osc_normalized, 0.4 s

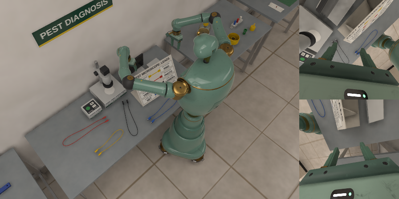R 457 -210 319, -18 15 -97, 98 -4 -19, 65. L 487 258 381, -9 -19 -98, -86 -47 17, 71. Base. Camera -466 962 1854, 38 -36 -85, -68 -73 0

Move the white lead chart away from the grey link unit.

[0.055, 0.301, -0.091, 0.162, 0.396, -0.107, 0.15, 0.103, 0.029, -0.344, -0.229, 0.352, -0.618, 0.14, 0.000, 0.000, 0.000]
